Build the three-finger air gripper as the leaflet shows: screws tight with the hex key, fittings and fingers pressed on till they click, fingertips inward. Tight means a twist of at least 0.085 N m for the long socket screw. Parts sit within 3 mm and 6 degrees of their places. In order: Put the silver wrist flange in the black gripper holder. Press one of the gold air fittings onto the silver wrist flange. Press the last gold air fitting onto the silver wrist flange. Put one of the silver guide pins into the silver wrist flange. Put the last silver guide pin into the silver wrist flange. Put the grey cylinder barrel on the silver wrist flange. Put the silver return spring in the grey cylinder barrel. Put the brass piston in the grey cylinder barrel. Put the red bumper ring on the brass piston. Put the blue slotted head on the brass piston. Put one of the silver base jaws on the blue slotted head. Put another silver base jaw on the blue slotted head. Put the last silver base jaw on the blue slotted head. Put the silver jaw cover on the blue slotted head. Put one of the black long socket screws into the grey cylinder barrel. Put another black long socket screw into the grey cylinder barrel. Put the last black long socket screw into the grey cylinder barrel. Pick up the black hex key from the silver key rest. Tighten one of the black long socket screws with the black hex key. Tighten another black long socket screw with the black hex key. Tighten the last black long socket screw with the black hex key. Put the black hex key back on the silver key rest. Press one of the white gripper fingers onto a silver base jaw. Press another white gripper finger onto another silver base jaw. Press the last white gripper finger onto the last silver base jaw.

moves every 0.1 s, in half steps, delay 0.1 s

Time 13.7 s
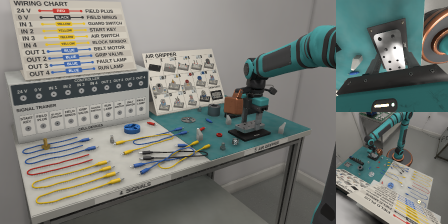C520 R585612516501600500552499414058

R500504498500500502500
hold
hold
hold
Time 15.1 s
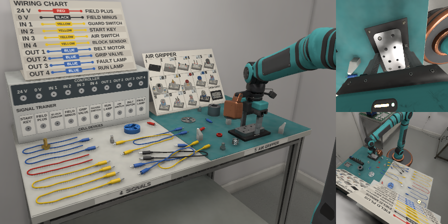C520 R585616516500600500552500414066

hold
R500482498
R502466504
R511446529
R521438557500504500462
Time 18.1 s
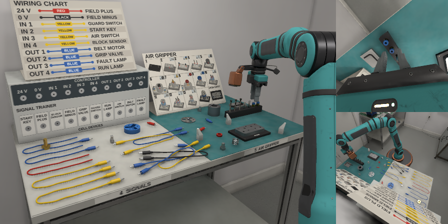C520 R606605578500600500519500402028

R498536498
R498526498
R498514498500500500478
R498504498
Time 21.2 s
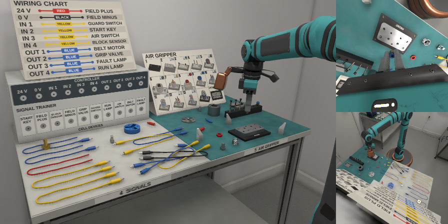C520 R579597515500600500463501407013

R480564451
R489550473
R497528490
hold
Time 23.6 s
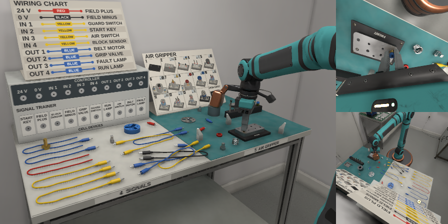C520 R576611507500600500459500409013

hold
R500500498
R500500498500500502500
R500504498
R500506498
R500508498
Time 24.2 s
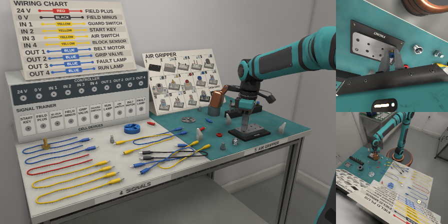C520 R576612507499600500459500409013

R500506498
R500506498
hold
R500502498
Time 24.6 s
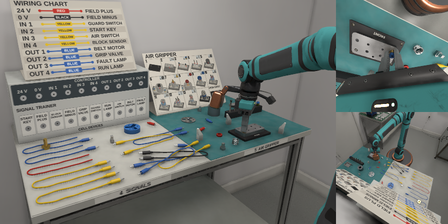C520 R576612507499600500459500409013

R500498500
R500494500
R500492500
hold
R500492498
hold
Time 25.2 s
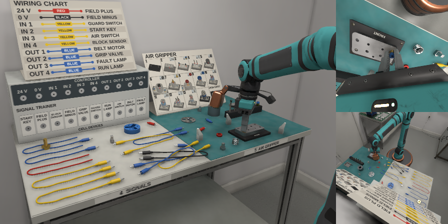C520 R576612507499600500459499409013

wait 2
R500498498
R500500498
hold
R500500498500500500514
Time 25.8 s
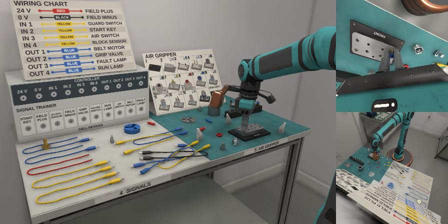C520 R576612507499600500459499409013

R500498498500500500510
R500498498
hold
hold
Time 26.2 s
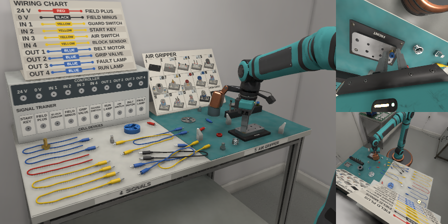C520 R576612507499600500459499409023

hold
R500482498
R502464502
R513444527
R527436555
R545444592500504500500
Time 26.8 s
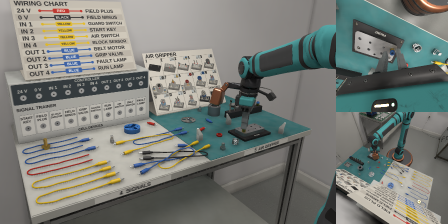C520 R577606509499600500459500409023

R558460617500506500506
R567476636500506498500
R573484646500506498500
R574490650
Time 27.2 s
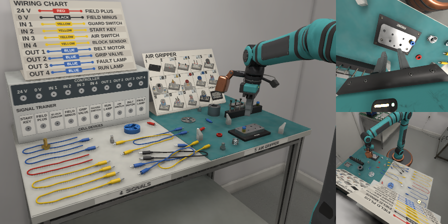C520 R586600528499600499457499410029

R574490650502504498500
R576490648502504498500
R576490648502506498500
R575494646502506498500
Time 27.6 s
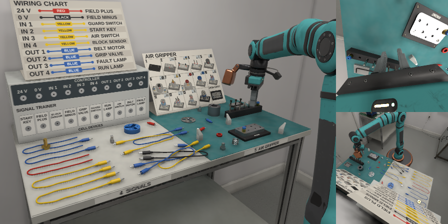C520 R597598552499600500455499411029

R571498640502506498500
R562508625502506498500
R553516605
R534526570
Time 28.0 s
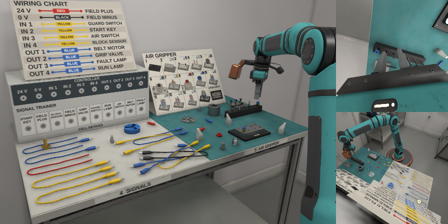C520 R607598573500600500452500412029

R520528539
R507520514
hold
hold
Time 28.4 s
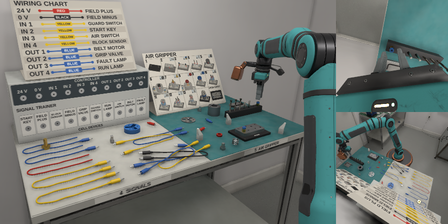C520 R612603582500600500451500413029

hold
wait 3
R496496498
hold
hold
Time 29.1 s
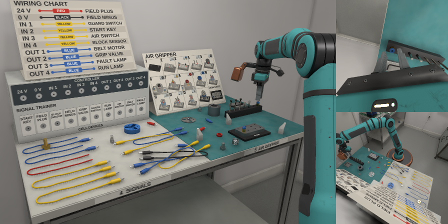C520 R612603582500600500451501413029

hold
hold
R498512498
R498526498
R498536498
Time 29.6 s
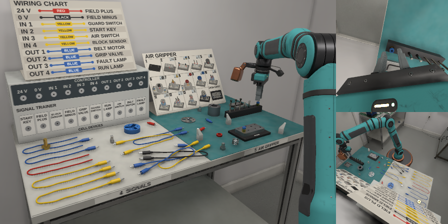C520 R612605582500600501451501413029

R498538498
R498528498
R498516500500500500477
hold
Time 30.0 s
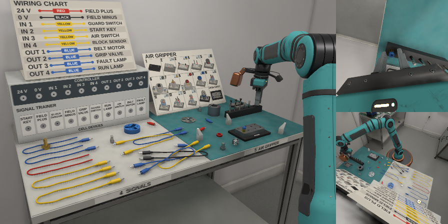C520 R612611582500600500451500413017

hold
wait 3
R500478498
R498460492
R493446474
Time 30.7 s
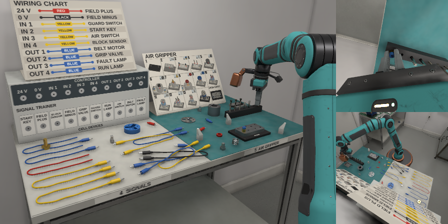C520 R612610582500600500451500413013

R488446455
R488462457
hold
hold
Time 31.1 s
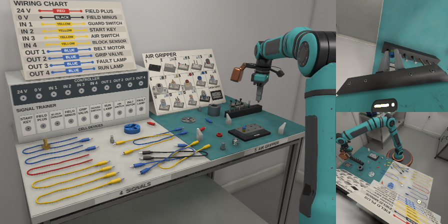C520 R610602577500600501451501413013

hold
hold
hold
R493494474
R485490447500502500500
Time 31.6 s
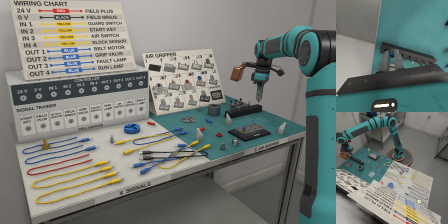C520 R610602576500600500451500413013

R475490409500504500500
R468490382500506500500
R465498364500506500500
R463500356500506500500
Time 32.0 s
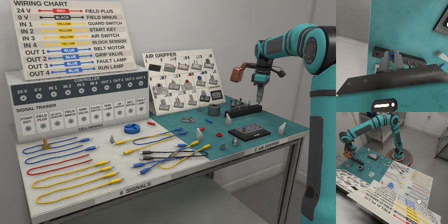C520 R607601565500600500449500414013

R461502354498506500500
R463504356498506500500
R465506362498506500500
R469512368500506502500
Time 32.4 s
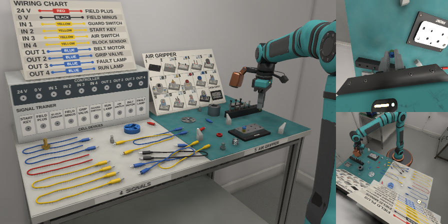C520 R601602539501600500446501416013

R472520384
R477526407
R483530439498502500500
R490528465
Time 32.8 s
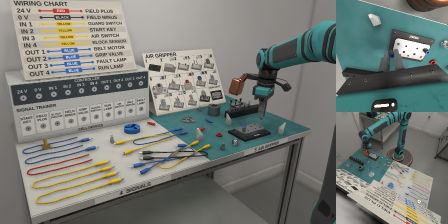C520 R597605522500600500444500417013

hold
R498508494
hold
hold
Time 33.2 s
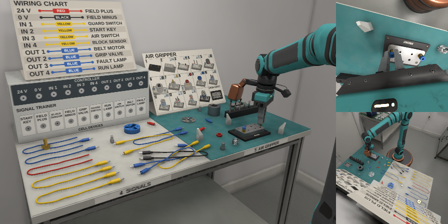C520 R596609519500600499444500417013

hold
hold
hold
R502498498
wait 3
R498502500502500500500
R498504500
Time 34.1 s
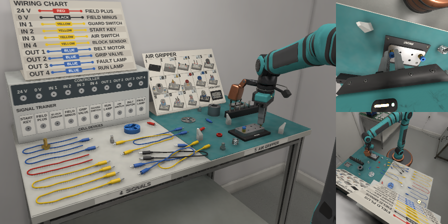C520 R596609519500600500444500417013

R498508500
R498508500502500500500
R498508498
R500506498
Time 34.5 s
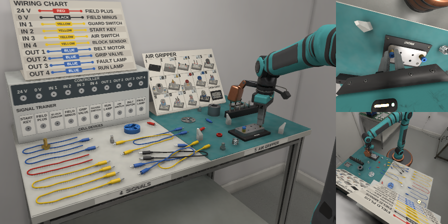C520 R596611519500600501444501417013

R500504498
hold
hold
hold
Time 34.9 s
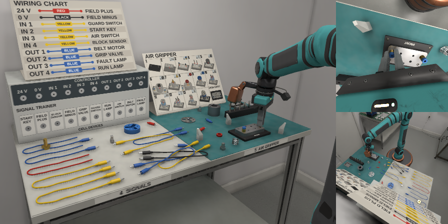C520 R596611519500600501444501417013

hold
R500498498
R500500498
R500504498
R500508498
R500508498
R500508498
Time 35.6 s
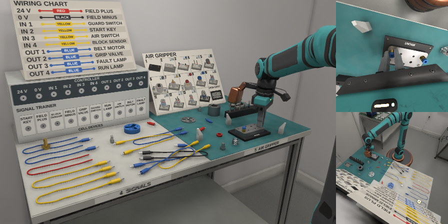C520 R596612519500600501444501417013

hold
hold
R500504498
R500500498
R500496498
R500492498
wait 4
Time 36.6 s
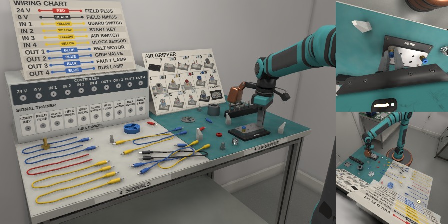C520 R596612519501600501444501417013

R500498498500500502500
R500500498
hold
R500500498500502502514
R500500498500500500509
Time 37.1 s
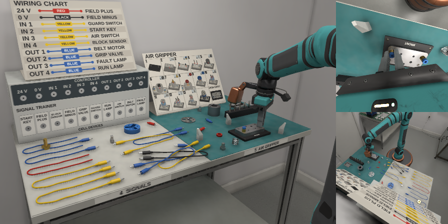C520 R596612519500600501444500417013

hold
R500498498500500500500
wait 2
R500480498
R500464504
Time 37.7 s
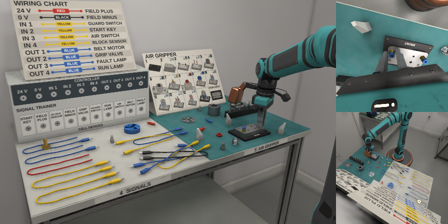C520 R596612519499600501443500418022

R503440528502498500500
R505430558500492500500
R507436598500476500500
R509448629498462498500
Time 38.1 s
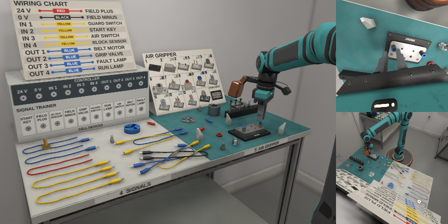C520 R596603524499600501445500416022

R510464651500452498500
R512474661500450498500
R512480661500448498500
R510484655500446498500
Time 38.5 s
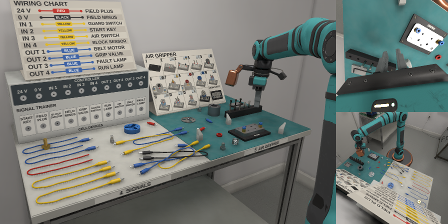C520 R598597548500600500468500405022

R509494639500456498500
R506506618500470500500
R504518580500484500500
R502524546
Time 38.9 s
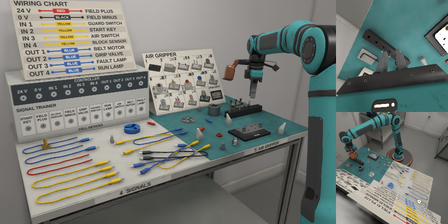C520 R599597570500600500491500400022

R501518518
hold
hold
hold
